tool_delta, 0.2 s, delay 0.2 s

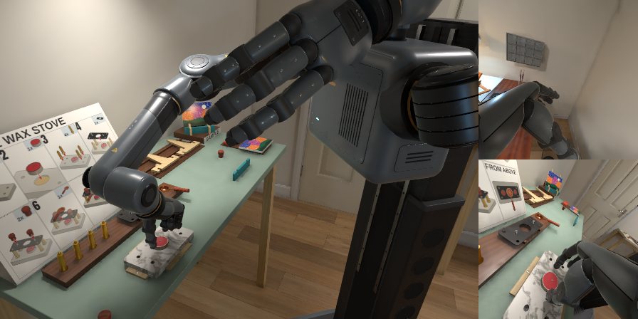R -169 514 617, -8 100 4, 42 0 91, 27, tips 16 16 124, 26 75 125, 6 45 64, -13 42 58. L -5 78 314, -78 61 14, 22 5 97, 96, tips 17 13 122, 29 -106 123, 6 -107 125, -18 -107 121. Base. Camera 563, 1 45 89, 100 -3 0

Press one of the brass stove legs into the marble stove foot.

R502501468500500500509t501494500i501507500m500499510r500499508 L500500500t500500500i500500500m500500500r500500500 B500500500
